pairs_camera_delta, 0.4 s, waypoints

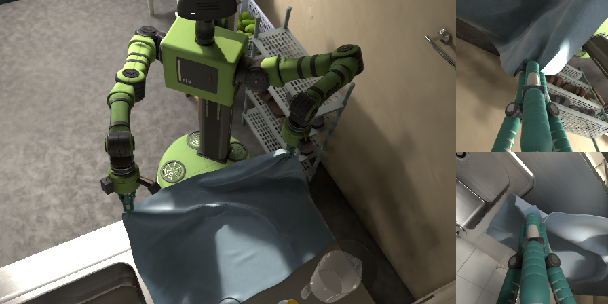R -288 163 1189, -5 80 59, -21 -59 78, 4. L 197 0 1321, -5 55 83, -99 -14 3, 4. Camera 2169, 5 -54 -84

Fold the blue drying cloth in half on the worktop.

R: position x=+0 y=+1 z=+0 rotation rx=+0.1 ry=+0.1 rz=-0.3 grip=-2 | L: position x=+0 y=+1 z=+0 rotation rx=-0.2 ry=+0.4 rz=+0.2 grip=-2
